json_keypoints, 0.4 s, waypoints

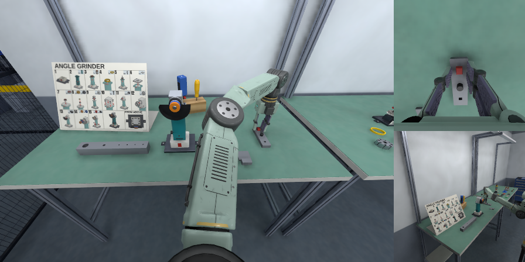R 866 -217 37, 0 0 -100, 14 -99 0, 32. Base. Head 9 39. Camera 241 13 481, 77 12 -63, 15 -99 0
{"arm": {"points": [866.8, -216.6, 157.0, 862.7, -191.1, 37.0, 869.7, -242.3, 37.0]}, "base": [0.0, 0.0, 0.000], "head": [0.149, 0.679]}

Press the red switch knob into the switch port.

{"arm": {"points": [866.6, -216.4, 157.3, 864.9, -206.7, 37.3, 867.6, -226.5, 37.3]}, "base": [0.0, 0.2, 0.000]}
